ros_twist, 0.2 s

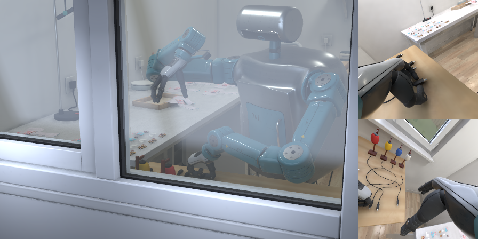R 420 -202 259, 0 0 -100, 100 0 0, 96, tips 15 -12 123, 21 106 124, 4 106 125. L 389 -52 -5, -30 -16 -94, -48 88 0, 9, tips 17 -30 105, 18 -64 107, 6 -43 74. Camera 1492 1546 703, -52 -82 -25, -84 54 -1

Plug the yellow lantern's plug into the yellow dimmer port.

right_twist: {linear: {x: 0.000, y: 0.000, z: 0.000}, angular: {x: 0.00, y: 0.00, z: 0.00}}
right_gripper: {position: 0.096}
right_thumb: {thumb_x: 0.000, thumb_y: 0.000, thumb_z: 0.000}
right_index: {index_x: 0.000, index_y: 0.000, index_z: 0.000}
right_middle: {middle_x: 0.000, middle_y: 0.000, middle_z: 0.000}
left_twist: {linear: {x: 0.000, y: -0.001, z: -0.004}, angular: {x: 0.00, y: 0.00, z: 0.00}}
left_gripper: {position: 0.014}
left_thumb: {thumb_x: 0.001, thumb_y: 0.006, thumb_z: 0.003}
left_index: {index_x: 0.000, index_y: 0.000, index_z: 0.000}
left_middle: {middle_x: 0.000, middle_y: 0.000, middle_z: 0.000}
